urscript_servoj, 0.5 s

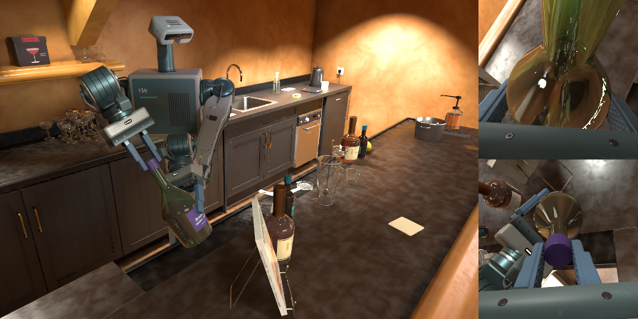R joints 86 -18 36 24 -104 167, 798 77 340, 12 48 -87, 65 -70 -30, 30. L joints 46 -14 87 -21 -80 -31, 818 152 203, 79 11 -61, -26 -83 -49, 95. Torso joints 863. Camera 1561 272 662, -92 3 -38, 3 100 0
servoj([1.4965, -0.3070, 0.6247, 0.4273, -1.8118, 2.9231]) # right
rq_move(185) # right
servoj([0.8053, -0.2515, 1.5136, -0.3696, -1.4033, -0.5445]) # left
rq_move(35) # left
set_torso([0.863])

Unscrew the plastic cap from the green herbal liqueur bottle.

servoj([1.5067, -0.3077, 0.6145, 0.4271, -1.8269, 2.2518]) # right
rq_move(255) # right
servoj([0.8211, -0.2297, 1.5132, -0.3015, -1.4506, -0.6036]) # left
rq_move(58) # left
